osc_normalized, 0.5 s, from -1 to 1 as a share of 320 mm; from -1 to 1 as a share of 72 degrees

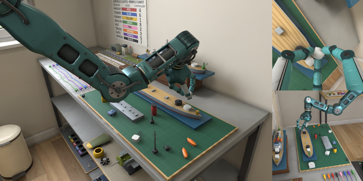R 623 -44 101, 46 -6 -88, 38 -89 26, 24, tips 0 -18 152, 18 11 152, -18 10 152. Base. Camera 57 -527 491, 49 74 -46, 82 -57 -5

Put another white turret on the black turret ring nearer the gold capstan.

[-0.071, 0.064, -0.036, 0.108, 0.346, -0.301, 0.88, 0.000, 0.000, 0.000, 0.000, 0.000, 0.000, 0.000, 0.000, 0.000, 0.000, 0.000, 0.000]
